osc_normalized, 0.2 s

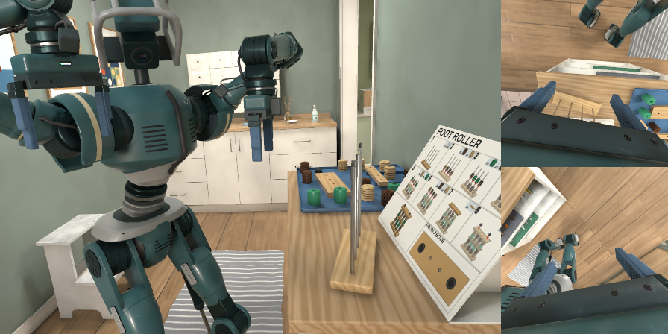R 259 -326 345, 0 0 -100, 0 -100 0, 110. L 399 13 259, -1 -1 -100, -35 94 -1, 102. Base. Camera 807 -593 408, -57 78 -25, 81 58 -7

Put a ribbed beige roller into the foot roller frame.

[0.000, 0.000, 0.000, 0.000, 0.000, 0.000, -1.00, -0.030, 0.159, -0.005, -0.006, 0.025, 0.215, -0.83, 0.000, 0.000, 0.000]
